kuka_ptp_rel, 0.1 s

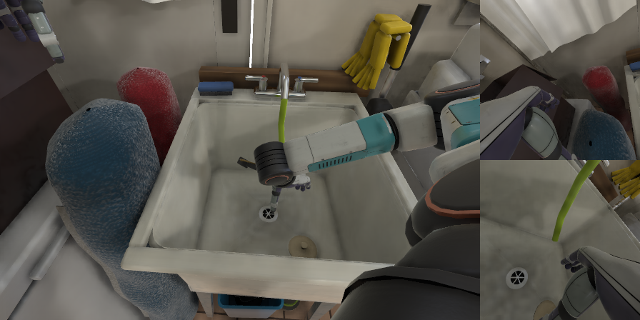R joints 36 75 -68 122 37 -94 133, 329 -404 178, -11 6 -99, 16 -98 -8, 93, tips 15 -10 122, 21 103 119, 4 105 123, -13 105 119, -28 101 98. L joints 88 -2 -46 83 33 -115 52, 584 -75 597, 0 0 -100, -100 0 0, 93, tips 15 10 122, 21 -103 119, 4 -105 123, -13 -106 119, -28 -102 98. Torso joints 355. Camera 119 -53 716, 53 -46 -71, -65 -76 0

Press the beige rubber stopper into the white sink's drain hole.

R: PTP_REL {A1 -0.48, A2 0.30, A3 -0.78, A4 0.26, A5 -0.96, A6 0.38, A7 1.81}
L: PTP_REL {A1 0.01, A2 -0.01, A3 0.00, A4 0.14, A5 0.01, A6 -0.11, A7 0.07}
